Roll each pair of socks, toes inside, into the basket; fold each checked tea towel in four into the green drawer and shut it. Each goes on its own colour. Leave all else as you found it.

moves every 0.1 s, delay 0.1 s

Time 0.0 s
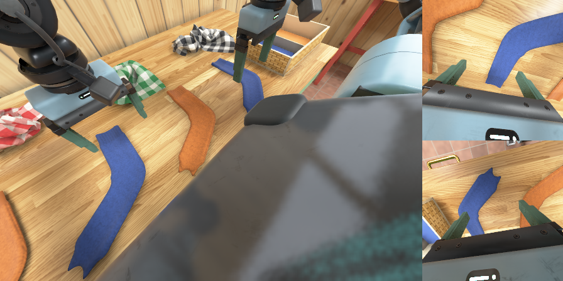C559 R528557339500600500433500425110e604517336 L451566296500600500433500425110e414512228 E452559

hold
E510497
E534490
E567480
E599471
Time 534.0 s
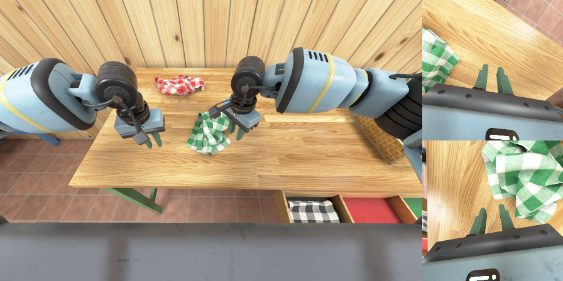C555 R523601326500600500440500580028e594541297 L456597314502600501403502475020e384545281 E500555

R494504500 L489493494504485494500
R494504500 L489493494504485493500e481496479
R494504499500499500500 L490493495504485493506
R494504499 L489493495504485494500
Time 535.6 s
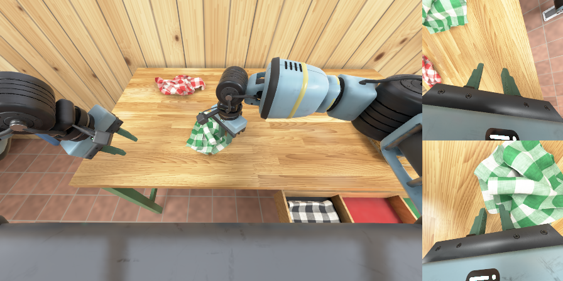C555 R515607326500600500439500579028e587545299 L442588307521594526441534426040e364543254 E500555

R505512503
R503507501
hold
hold
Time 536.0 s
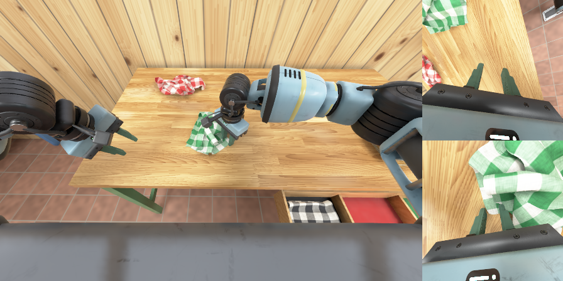C555 R518611328500600500438500579028e588547298 L442588307521594526441534427040e364543254 E500555

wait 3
R500501501500500500503
R501502501500500500503
R502503501500500500503
R501503501500500500496
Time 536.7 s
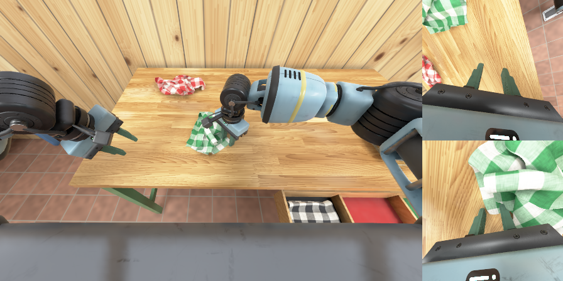C555 R518612328500600500438500579031e588547298 L442588307521594526441534427040e364543254 E500555

R501503500
hold
R500503500500500500496
hold
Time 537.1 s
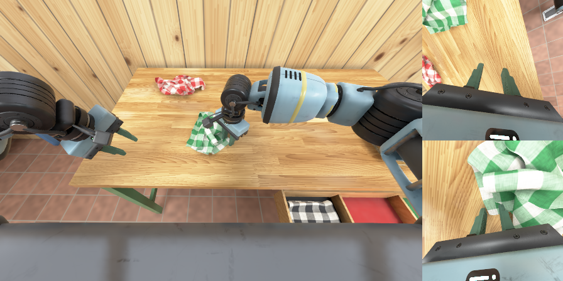C555 R518612328499600501438499579023e589547298 L442588307521594526441534427040e364543254 E500555

R501503499
hold
R501503499499500499497
hold
hold
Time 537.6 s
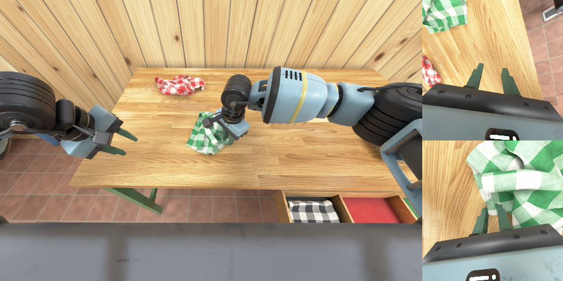C555 R518612328499600501438499579021e589547298 L442588307521594526441534427040e364543254 E500555

hold
R501504499500500500497
hold
R500503499
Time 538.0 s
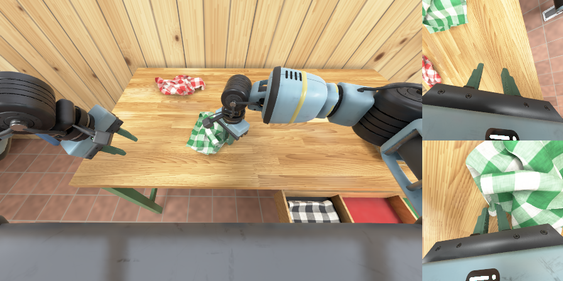C555 R518612328499600501438498579018e589547298 L442588307521594526441534427040e364543254 E500555

hold
R501503499499500499497
hold
hold
hold
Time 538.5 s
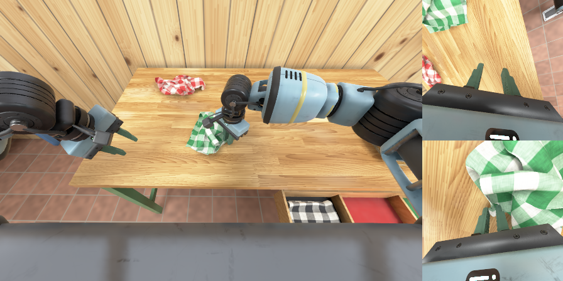C555 R518612328499600501438499579015e589547298 L442588307521594526441534427040e364543254 E500555

R500503499499500499496
hold
R501503499500500500500
hold
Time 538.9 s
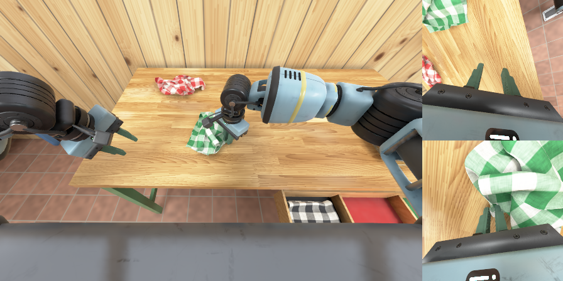C555 R518612328500600501438499579012e588547298 L442588307521594526441534427040e364543254 E500555

R501503499499500500497
R500503499499500499500
hold
hold
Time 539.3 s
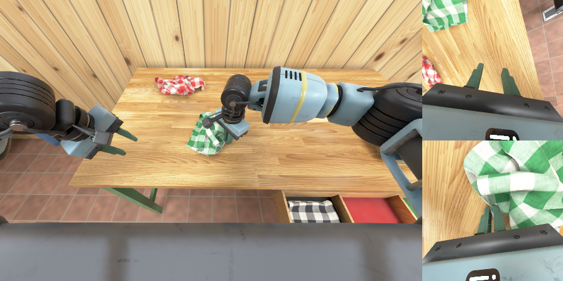C555 R518612328499600501438499579007e589547298 L442588307521594526441534427040e364543254 E500555

R501503499499500500497
hold
R501503499500500499504
hold
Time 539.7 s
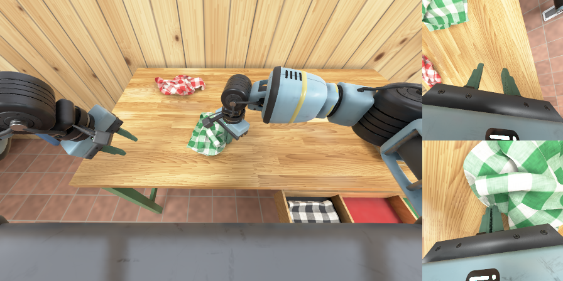C555 R518612328499600501438499579003e589547298 L442588307521594526441534427040e364543254 E500555

R500503499499500500495
R500503499499500500500
hold
hold
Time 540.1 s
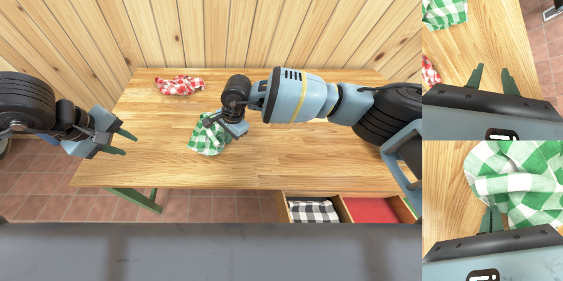C555 R518612328499600501438499579002e589547298 L442588307521594526441534427040e364543254 E500555

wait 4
R503488500499504499500 L503498502501494496500
R506472501499507499500 L505495503502488493500
R506462504502509500500 L506493503502487491500
R506461505504509501500 L507493503502488490500
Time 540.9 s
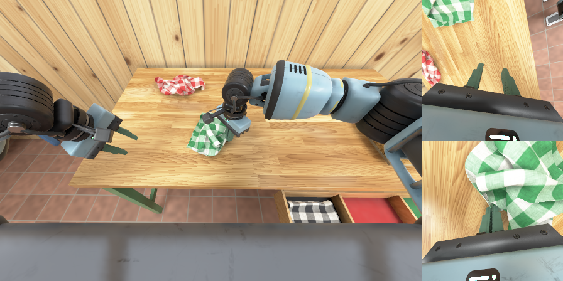C555 R519606328500600500442500582002e590544298 L443587308524593530450538422040e363543253 E500555

R506460507505509501500 L509493505501489490500
R505460507506509501500 L510493506501490490500
R505460508507510501500 L509494506501490490500
R504460508507510501500 L508494505501490490504
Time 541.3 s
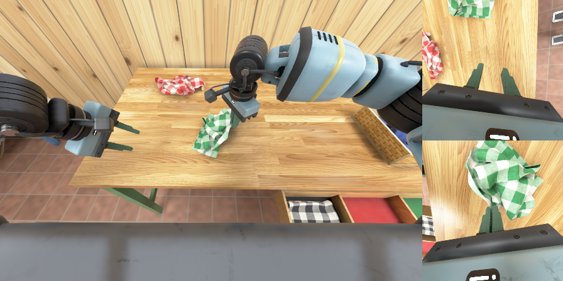C555 R522589331499600508454493588002e593536297 L446583310531588536470545416040e363543252 E500555

R503461508507509501500 L509494505501490490500
R503461509507509501500 L510495506501490489500
R503461509507509501500e501476496 L510495506501490489500e500499499
R503460508507509502500 L509495505501489490500
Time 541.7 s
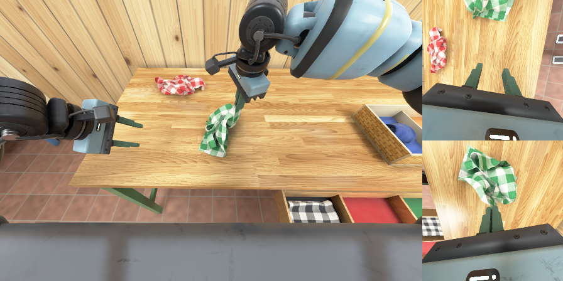C555 R523572335499598519467482593002e594527295 L450581313539582543490549414044e362544251 E500555

R504459508509508502500 L510495505500490489500
R506459509511507503500 L511496506499491488500
R505458511513506503500 L511495507499492487500
R503457512514506503500 L512494507498492487506
